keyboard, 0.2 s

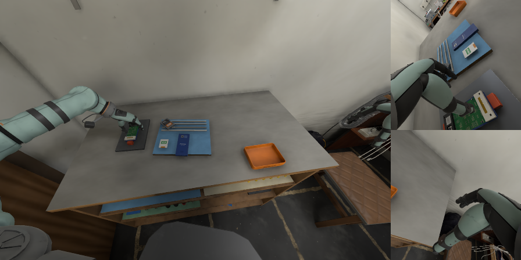R 482 293 248, 0 100 0, 15 0 99, 81, tips 13 -10 103, 18 89 104, 3 90 105. L -287 437 390, 0 100 2, -98 0 -21, 40, tips 13 -3 104, 13 -75 105, 6 -37 63. Base. Head 8 41. Camera 510, -1 75 66, 100 2 0

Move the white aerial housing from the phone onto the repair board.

L> a21 f6 s12 k1 e5
